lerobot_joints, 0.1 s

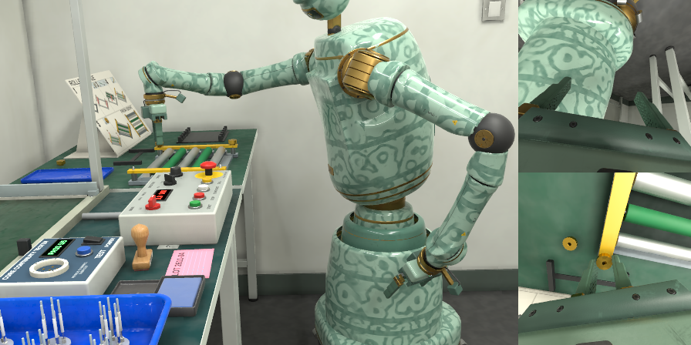R joints 91 28 -59 63 113 -129 -120, 671 -255 824, 0 0 -100, -25 97 0, 25. L joints -49 43 -19 96 141 -21 30, 28 258 485, 23 -59 -77, 93 37 -1, 110. Torso joints 167. Base. Camera 547 1545 1165, -11 -96 -25, -99 12 -4
{"right_j1.pos": 91.4, "right_j2.pos": 27.9, "right_j3.pos": -59.3, "right_j4.pos": 62.5, "right_j5.pos": 112.8, "right_j6.pos": -129.1, "right_j7.pos": -120.3, "right_grip.pos": 23, "left_j1.pos": -48.5, "left_j2.pos": 43.4, "left_j3.pos": -18.7, "left_j4.pos": 96.1, "left_j5.pos": 141.1, "left_j6.pos": -21.3, "left_j7.pos": 30.3, "left_grip.pos": 100, "t1.pos": 166.7, "forward.pos": 0.0, "left.pos": 0.0, "turn_left.pos": 0.0}

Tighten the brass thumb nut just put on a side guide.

{"right_j1.pos": 93.2, "right_j2.pos": 28.9, "right_j3.pos": -63.4, "right_j4.pos": 63.0, "right_j5.pos": 114.1, "right_j6.pos": -126.1, "right_j7.pos": -92.1, "right_grip.pos": 13, "left_j1.pos": -48.5, "left_j2.pos": 43.4, "left_j3.pos": -18.6, "left_j4.pos": 96.1, "left_j5.pos": 141.1, "left_j6.pos": -21.3, "left_j7.pos": 30.3, "left_grip.pos": 100, "t1.pos": 166.6, "forward.pos": -0.1, "left.pos": 0.0, "turn_left.pos": 0.0}
